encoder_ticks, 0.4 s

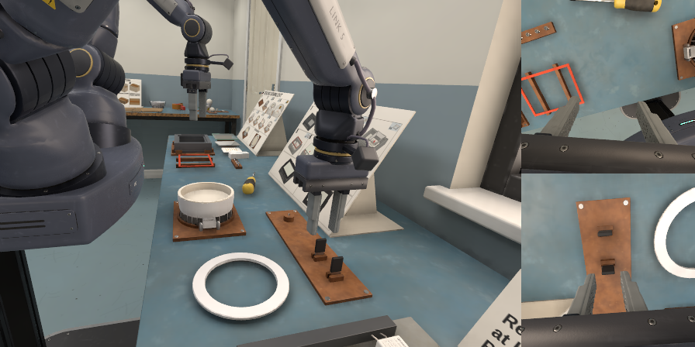R joints 23 45 22 95 -48 51 116, 498 -261 66, -1 1 -100, -100 -1 1, 32. L joints -20 6 -13 128 -25 51 2, 319 209 195, 1 0 -100, -37 -93 -1, 74. Torso joints 530. Base. Camera 263 -646 293, 28 91 -31, 96 -27 6
2312,2563,2302,3123,1503,2630,3366,32,1817,2117,1901,3508,1769,2626,2073,74,530,0,0,2048

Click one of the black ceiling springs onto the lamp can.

2301,2577,2288,3125,1491,2615,3387,32,1817,2117,1901,3508,1769,2625,2073,74,530,0,0,2048
